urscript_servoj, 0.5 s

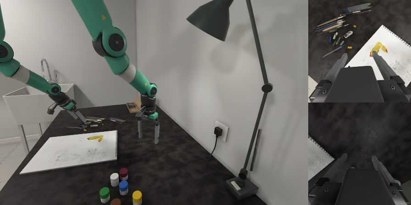R joints 17 19 32 0 -51 -17, 277 -284 131, 0 0 -100, 0 -100 0, 80. L joints 0 -13 63 0 -21 0, 237 200 133, 48 0 -88, 0 -100 0, 80. Torso joints 580. Base. Camera -218 -597 512, 82 47 -32, 50 -87 1
servoj([0.2974, 0.3266, 0.5583, 0.0001, -0.8854, -0.2976]) # right
rq_move(0) # right
servoj([0.0008, -0.2343, 1.1069, 0.0007, -0.3733, -0.0014]) # left
rq_move(0) # left
set_torso([0.580])
set_base([0.000, 0.000, 0.0000])

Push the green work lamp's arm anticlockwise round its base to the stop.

servoj([0.2988, 0.2807, 0.6836, 0.0000, -0.9642, -0.2989]) # right
servoj([0.0012, -0.2562, 1.1698, 0.0009, -0.4137, -0.0018]) # left
set_torso([0.551])
set_base([0.000, 0.000, -0.0003])
